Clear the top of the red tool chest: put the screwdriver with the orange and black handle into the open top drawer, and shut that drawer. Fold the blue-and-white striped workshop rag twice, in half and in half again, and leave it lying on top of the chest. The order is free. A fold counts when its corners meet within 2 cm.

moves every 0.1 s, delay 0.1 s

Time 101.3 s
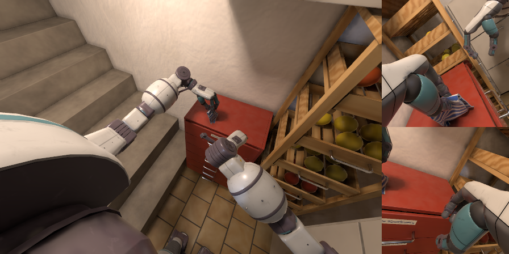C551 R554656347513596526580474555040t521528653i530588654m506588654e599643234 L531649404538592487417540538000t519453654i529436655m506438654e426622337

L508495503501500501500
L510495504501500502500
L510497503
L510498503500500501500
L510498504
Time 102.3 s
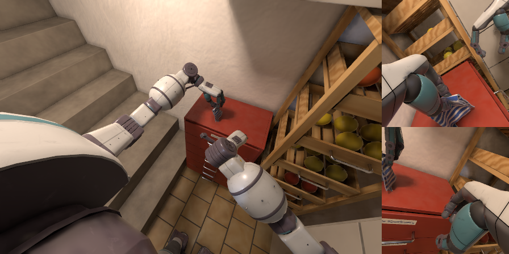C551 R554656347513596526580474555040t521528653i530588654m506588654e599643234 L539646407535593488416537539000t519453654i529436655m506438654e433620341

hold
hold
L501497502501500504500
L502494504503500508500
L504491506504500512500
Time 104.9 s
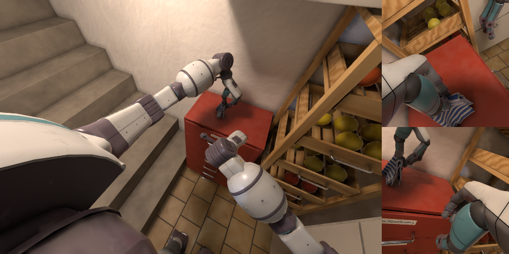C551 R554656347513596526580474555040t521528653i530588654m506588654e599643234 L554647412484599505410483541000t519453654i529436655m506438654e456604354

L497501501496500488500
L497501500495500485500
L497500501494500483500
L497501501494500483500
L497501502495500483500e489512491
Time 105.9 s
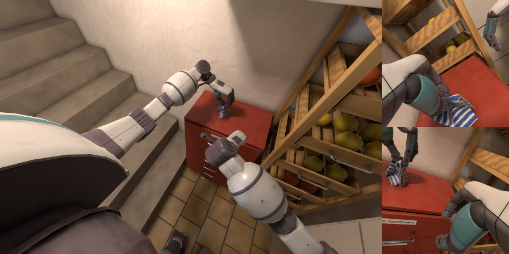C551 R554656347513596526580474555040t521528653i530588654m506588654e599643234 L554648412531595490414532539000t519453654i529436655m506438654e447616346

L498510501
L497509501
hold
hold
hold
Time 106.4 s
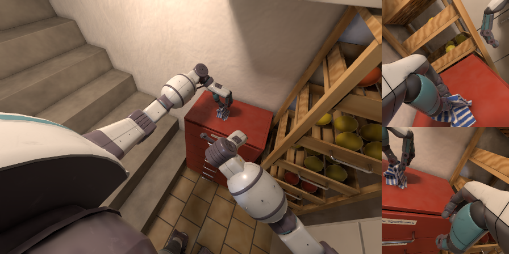C551 R554656347513596526580474555040t521528653i530588654m506588654e599643234 L552652412532594489414534539000t519453654i529436655m506438654e447617345

hold
L500501500
L501501500
L505501498501500503500
L508501497502500506500
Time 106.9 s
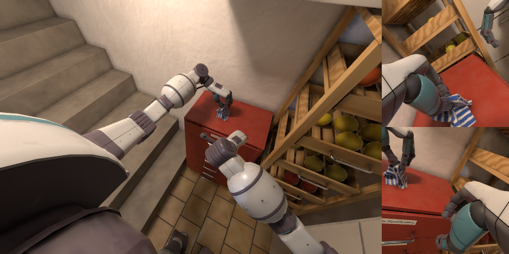C551 R554656347513596526580474555040t521528653i530588654m506588654e599643234 L553652412530595490414532539000t519453654i529436655m506438654e447617345

L511501496502500508500
L511502496502500508500
L510503497503500506500
L508504498502500505500
L508506497501500504500
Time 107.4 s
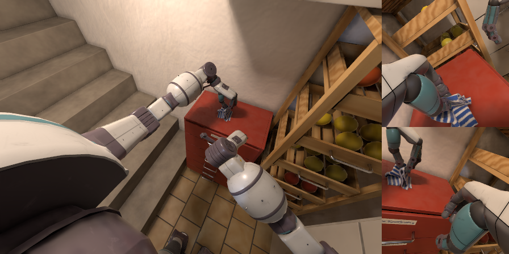C551 R554656347513596526580474555040t521528653i530588654m506588654e599643234 L558654410518598493411519540000t519453654i529436655m506438654e451614348

L508506497501500504500
L508507497501500503500
L508506497502500503500
hold
hold
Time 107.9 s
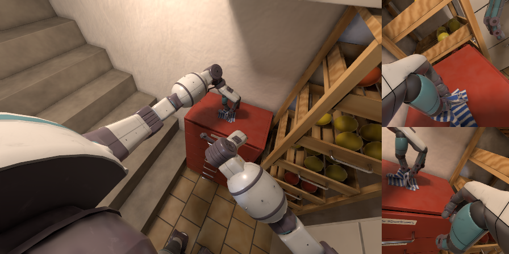C551 R554656347513596526580474555040t521528653i530588654m506588654e599643234 L561657409513599496410514541000t519453654i529436655m506438654e454614348

hold
hold
L502504500500500502500
L505507499501500504500
L506508498502500505500
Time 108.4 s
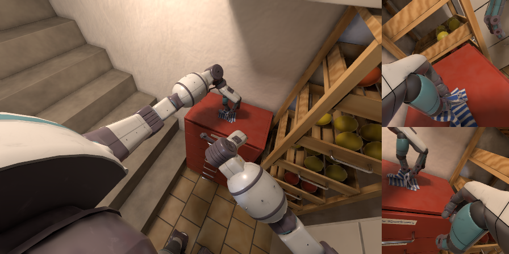C551 R554656347513596526580474555040t521528653i530588654m506588654e599643234 L562658409510599496409511541000t519453654i529436655m506438654e456613348

L505507498502500504500
L503507499501500504500
L502507499501500504500
L502507499501500503500
L501507500501500502500
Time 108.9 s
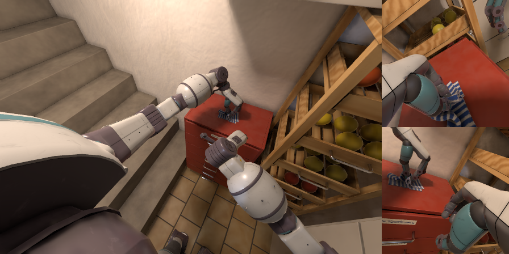C551 R554656347513596526580474555040t521528653i530588654m506588654e599643234 L563662409503600498409504541000t519453654i529436655m506438654e459613348

L501507500501500503500
L501506500501500503500
hold
hold
L499501500
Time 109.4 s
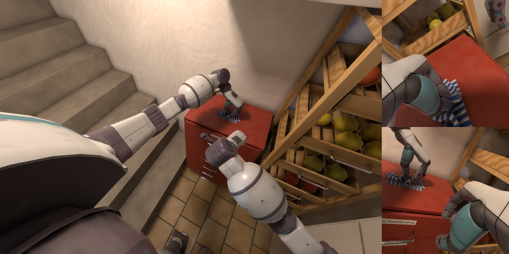C551 R554656347513596526580474555040t521528653i530588654m506588654e599643234 L564664409500600500409500541000t519453654i529436655m506438654e460612349

hold
hold
L497496501500500498500
L494491502499500497500
L493487503499500496500
L493487503499500497500
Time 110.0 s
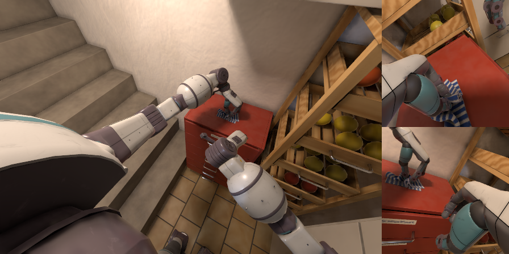C551 R554656347513596526580474555040t521528653i530588654m506588654e599643234 L562662409502600499409503541000t519453654i529436655m506438654e457613348

L491492503499500498500
L490496503
L490501503
L490503503
L491505503500500501500
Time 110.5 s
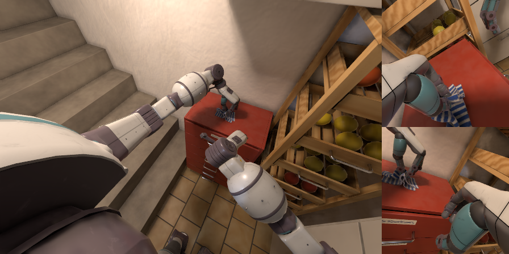C551 R554656347513596526580474555040t521528653i530588654m506588654e599643234 L557659411505600498409505541000t519453654i529436655m506438654e453613349

L492506503500500502500
L493506503500500502500
L494506502501500502500
L494507502501500502500
L494507502501500502500
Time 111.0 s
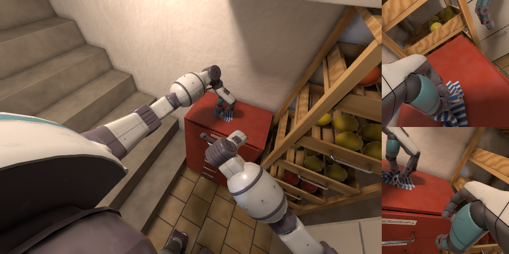C551 R554656347513596526580474555040t521528653i530588654m506588654e599643234 L553662412502600499409503541000t519453654i529436655m506438654e452613349

L494506502
L494506501500500502500
hold
L499502501
hold
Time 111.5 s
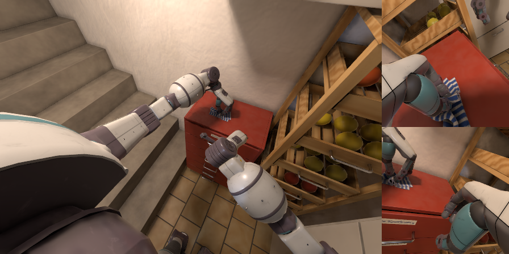C551 R554656347513596526580474555040t521528653i530588654m506588654e599643234 L551665413500600499409500541000t519453654i529436655m506438654e451613349

hold
hold
L500502500500500498500
L499503500499500497500
L499503500499500497500
hold
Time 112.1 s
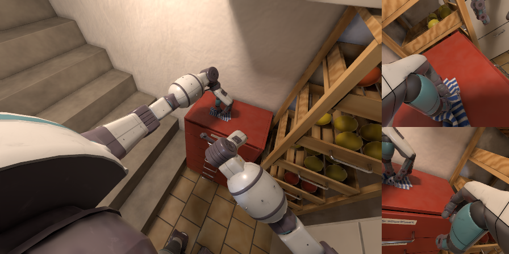C551 R554656347513596526580474555040t521528653i530588654m506588654e599643234 L550665413502600499409503541000t519453654i529436655m506438654e451613349

hold
L499504501t505473489i500517492m500505496
L498504501t503496497i501497499m499489500
L497504501t502518500i501479501m499471502
L497503501t502529501i501469500m500467502
L497503502t502534501i501468499m500475500
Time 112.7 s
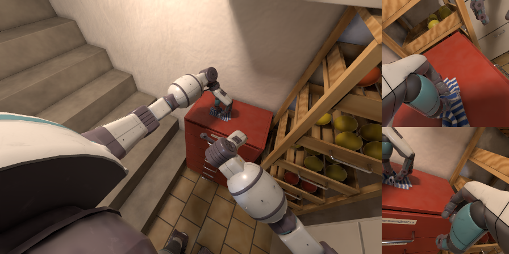C551 R554656347513596526580474555040t521528653i530588654m506588654e599643234 L550665413503600499409503541002t520452652i529432654m506427654e450613348

L497503501t501529499i501475497m501484498
L496504502t501522498i500492499m500495499
L496503502t501515498i500501500m500499500
L496503502t500503500i500501501m500499500
L497502501t500484501i500506501m500502500
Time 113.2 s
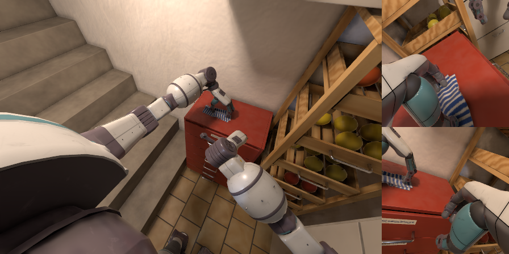C551 R554656347513596526580474555040t521528653i530588654m506588654e599643234 L548665414502600499409503541070t522490651i530399654m506401654e449613348

L497502501t501470499i500511499m500505499
L497503501t502464496i500518498m500509499
L497503501t502473495i500515497m500509498
L497502502t501488498i500509499m500508499
L497501502t499501501i500501500m500506500
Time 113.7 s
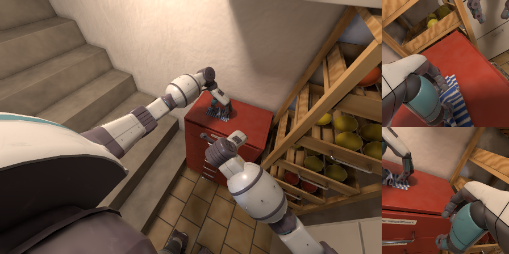C551 R554656347513596526580474555040t521528653i530588654m506588654e599643234 L546665414503600499409503541024t523457649i530416652m506409653e448613348

L497500501t498507503i500498501m500503501
L497500500t499508503i500497501m500502501
L496501501i500498501m500501501
L496502501t499505502i500498501
L497502501t499505502i500499501
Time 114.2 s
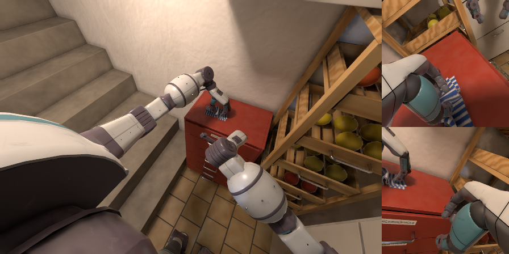C551 R554656347513596526580474555040t521528653i530588654m506588654e599643234 L545665415503600499409503541024t522460651i530416653m506414653e447613348

L497502501i500499501
L497503501
Lm500501501
L499503500t500504501
hold
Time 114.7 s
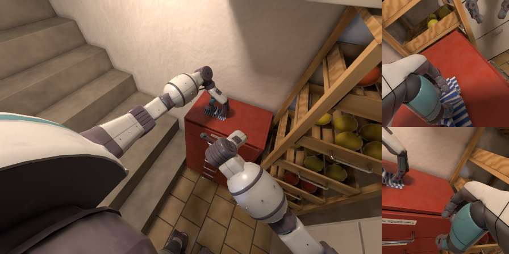C551 R554656347513596526580474555040t521528653i530588654m506588654e599643234 L544665415503600499409503541027t521462652i530415654m506415654e446613348

hold
R501499509t500504500m500498500 L500494500t500501500i500502500m500501499
R503498517t500507500i500496500m500495500 L500484500t501492498i500508498m500504498
R503497521i500493500e499495515 L500477502500498499500t502481494i500514496m500508497e493492505
R503499520t500506500i500491500m500495500e500494515 L498478503500495499500t503474491i500517495m500509497
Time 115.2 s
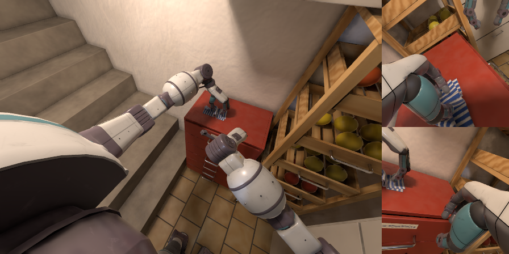C551 R555655351513596526580474555033t521532653i530586654m506585654e598643236 L543660415503600499409503541021t522460652i530419653m506418653e445612349

R503498520t500504500i500496500m500495500 L494484506500491499500t499508503i500495502m500498502
R503498522i500496500m500495500 L492492509499487498500t498515506i500493504m500498503
R503498526499499500500t501506498m500498499 L491497511499485497500t499512505i500494503m500498502
R502499530499498500500t500501500i500500501m500499500 L490500512500484497500t501490497i500508498m500505498
R501500534498497500500t500502500i500499500e496491525 L490501511500483497500t500502500i500501500m500502500
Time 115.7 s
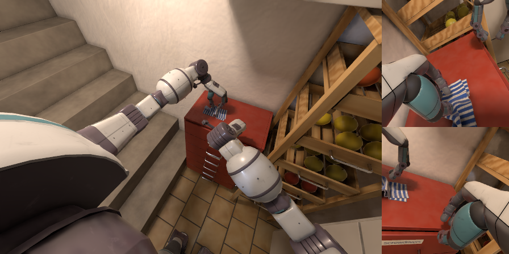C551 R557654364513596525579475556019t522540653i530578654m506579654e596640246 L540654420506600499402506521018t522460653i530421654m506421654e438612348

R502501531498497500500t500505499i500496499m500498500e497490524 L491501509500486498500
R501500518t500501500i500498500m499500500 L495500505500493499500
Rt500498500i500501500
Ri500502501
R500499502500500500500i500501500 L500499500500499500500
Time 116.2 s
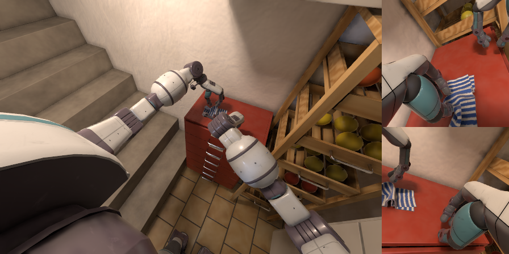C551 R557655374512597523577476559019t522539653i530578655m505579654e595637254 L537654423509600500401509505019t521462653i530422655m506422655e433614345

R500500512498499500500m501499500 L498499503500497499500
R500502523497497500500t500499500 L495500505500493499500
R499503533497496500500 L493502507500490499500
R499502538496496500500e492486528 L492501509500487498500
R499502540496495500500e492483531 L491501509500486497500
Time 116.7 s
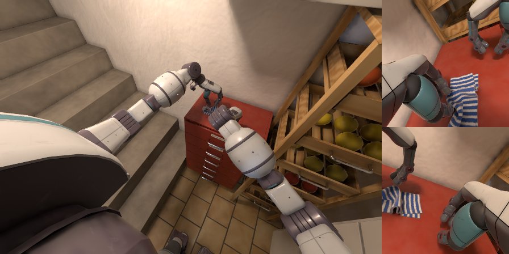C551 R557655385511598519575479563020t521538653i530578655m506578654e592634260 L535654425510599501401510493019t521462653i530422655m506422655e430615344

R500502541496495500500e491483530 L491501508501487498500
R499503540496495501500e489483530 L494502506501490498500
R499502538496496501500 L497501504500494499500
R500501531497496500500 L498500502500497499500
R500501522499497500500
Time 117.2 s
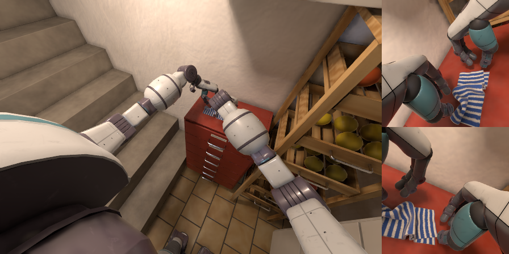C551 R556657405510599511570486570020t521538653i530578655m506578654e586625277 L532654429513599503404514475019t521462653i530422655m506422655e425618341

R500501511
hold
hold
R501500500500500500500 L500500500
R501501500 L500502500
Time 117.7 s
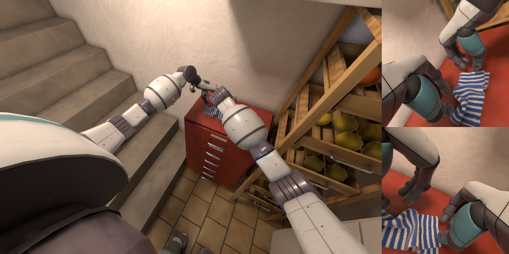C551 R556657410510599510568486572020t521538653i530578655m506578654e584622282 L532654429514599504404514475019t521462653i530422655m506422655e425618340

R501504500 L499507499
R501508500 L499513498
R501509500 L499514499
R501508501 L500511501
R501507501 L500510503
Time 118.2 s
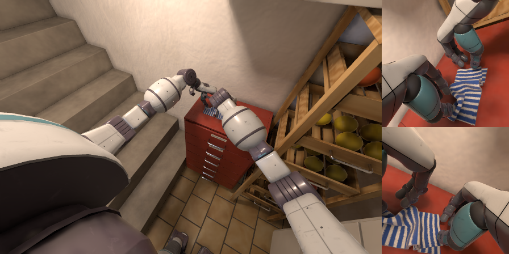C551 R557660410510599510568486572020t521538653i530578655m506578654e584623281 L532659428514599503404514475019t521462653i530422655m506422655e425620339

R501507500 L499510503
R500506499 L499509503
R500506499 L500507502
R500506500 L500507501
R500505500 L500507501
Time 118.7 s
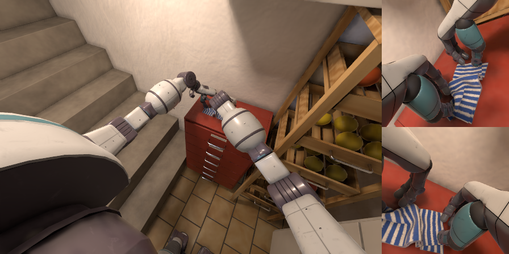C551 R557663410510599510568486572020t521538653i530578655m506578654e583624280 L532663430514599503404514475019t521462653i530422655m506422655e427620339

R500504500
hold
Rt500498501 Lt500502501
Lt500503501
R502503501 L500505501
R504503500t500497501 L499505502500500500500t500504501
R506503499t499496501 L499505503
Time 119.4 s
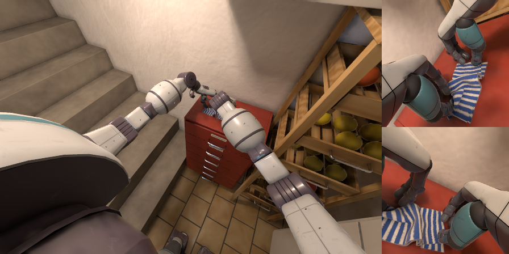C551 R557664410509599510568486572018t522540653i530578655m506578654e583624281 L532664430513599504404514475018t521460653i530422655m506422655e427620339

R508503498e508500496 L498504504t500505501
R508503497t498496501e509500496 L498504504
R508503497t498495501 L497504504t498506501
R507503497 L497504503
R507503497 L497503504t498507502
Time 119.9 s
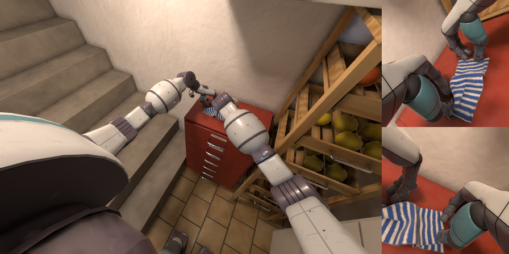C551 R560663408509599510568486572019t522539653i530578655m506578654e586624279 L531664431513599503404514475017t523460653i530422655m506422655e427620340

R507503497 L497503504t498507502
R507503497t498496501 L497503504
R507503497t498496501 L497504503
Lt498505501
hold
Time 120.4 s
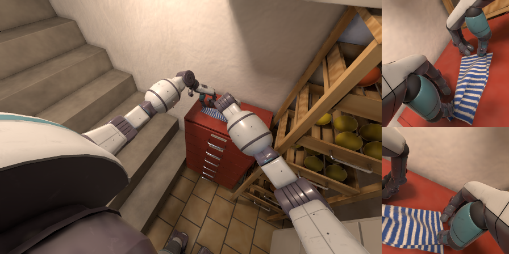C551 R563663407509599510568486572021t521537653i530578655m506578654e588625277 L529663432513599504404514475020t522463654i530422655m506422655e427620340

hold
L501504505
L503504508t499504500
Rt499498500 L505504510
R501503501 L505503509t499502500
